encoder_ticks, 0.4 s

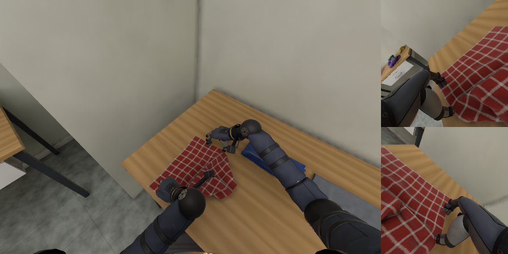R joints 24 26 -32 93 49 -66 -24, 532 -123 43, 0 0 -100, 60 80 1, 56, tips 15 11 124, 23 82 125, 6 82 125, -10 40 66, -22 39 60. L joints -5 3 -52 119 -43 -113 82, 319 64 43, 1 0 -100, -68 -73 -1, 56, tips 15 -11 125, 23 -82 126, 7 -82 126, -10 -40 66, -21 -39 60. Torso joints 764. Base. Head 0 50. Camera 127 0 671, 64 0 -77, 0 -100 0
2324,2347,1686,3110,2611,1296,1770,56,15,11,124,23,82,125,6,82,125,-10,40,66,-22,39,60,1990,2081,1455,3398,1556,762,2978,56,15,-11,125,23,-82,126,7,-82,126,-10,-40,66,-21,-39,60,764,0,0,2048,2048,2617

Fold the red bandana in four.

2383,2274,1651,3027,2583,1300,1767,56,15,11,124,23,82,125,6,82,125,-10,40,66,-21,39,60,2000,2090,1527,3397,1580,767,2976,56,15,-11,125,23,-82,126,7,-82,126,-11,-40,66,-21,-39,59,763,0,0,2048,2048,2619
